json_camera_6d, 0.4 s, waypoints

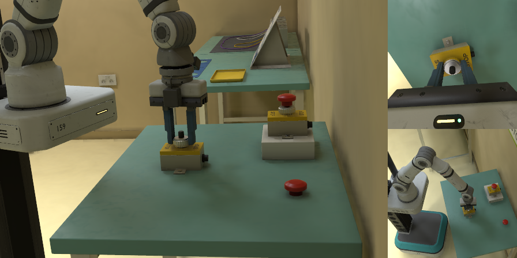R -26 19 1115, 6 96 27, 95 3 -32, 34. Camera 382, -7 -96 -27
{"arm": {"position": [-0.026, 0.019, 1.115], "rotation": [0.319, -0.280, 0.906, 0.946, 0.031, -0.323], "gripper": 0.034}}

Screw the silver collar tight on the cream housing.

{"arm": {"position": [-0.026, 0.021, 1.115], "rotation": [0.905, -0.173, 0.388, 0.420, 0.224, -0.880], "gripper": 0.027}}
